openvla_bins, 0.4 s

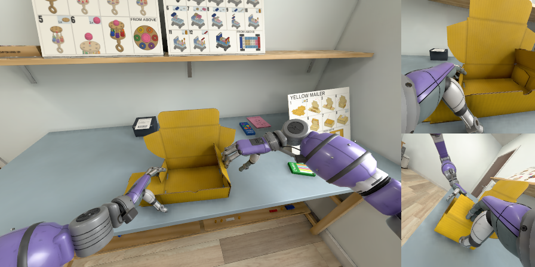R 123 120 486, -40 75 52, -91 -31 -25, 49, tips 14 15 124, 21 78 125, 4 81 125, -12 79 121. L -131 200 486, 60 39 69, 24 74 -63, 96, tips 15 23 117, 24 -116 117, 2 -124 116, -12 -113 118. Base. Head -6 35. Camera 479, 0 -81 -58

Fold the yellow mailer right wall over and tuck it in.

103 129 127 127 141 110 163 129 126 128 128 133 128 127 131 128 128 131 128 128 128 128 128 128 128 255 128 128 128 128 128 128 128 128 128 128 128 128 128 128 128 128 128
